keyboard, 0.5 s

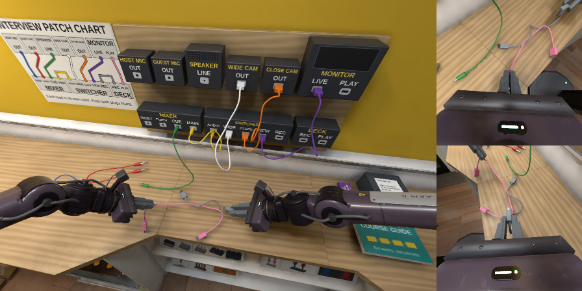R 54 573 289, -72 64 29, 38 0 93, 11. L -227 573 311, 56 76 33, 51 0 -86, 2. Base. Head -2 44. Camera 656, 0 70 72, 100 0 0

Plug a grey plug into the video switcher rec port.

R> d48 r3 s4 k1 e1 l1 x11 L> d1 r10 w1 e2 x2
